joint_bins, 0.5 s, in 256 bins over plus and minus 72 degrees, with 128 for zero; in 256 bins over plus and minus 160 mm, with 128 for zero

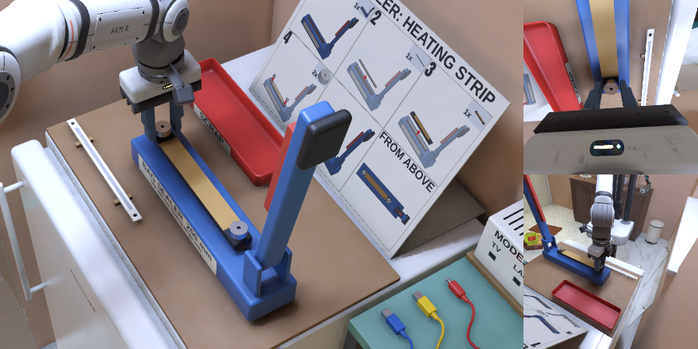R joints -19 32 87 0 61 -61, 616 193 101, 0 0 -100, -99 17 0, 33. Torso joints 430. Base. Camera 73 -575 1077, 46 46 -76, 75 -66 6

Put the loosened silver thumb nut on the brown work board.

128 128 128 128 128 227 76 128 128 128 128
